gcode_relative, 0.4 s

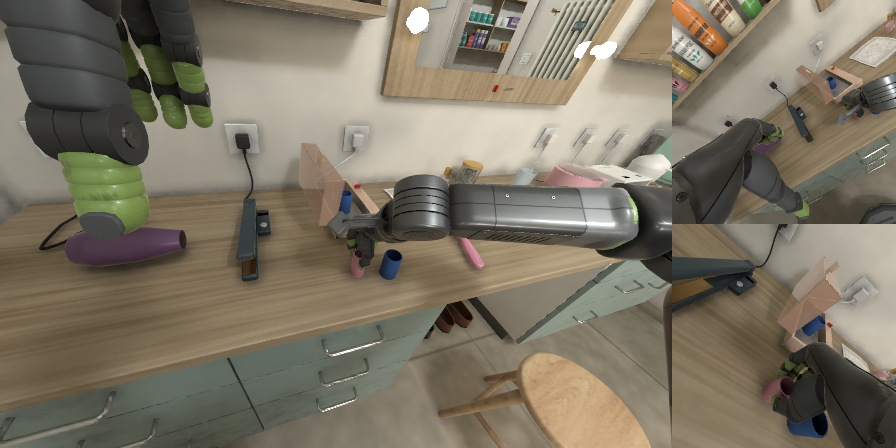R 538 -196 831, 0 0 -100, 100 0 0, 24, tips 15 27 124, 21 65 125, 4 67 125, -12 60 122, -28 62 109. L 369 18 1138, 0 0 -100, -100 0 0, 96, tips 15 12 123, 21 -106 124, 4 -106 125, -13 -107 122, -28 -104 102. Camera 236 -28 1179, 74 -27 -61, -28 -96 8

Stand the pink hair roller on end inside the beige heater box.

T1 G91 G1 X1.7 Y-1.5 Z38.1 A0.0 B0.0 C0.0 S9.6
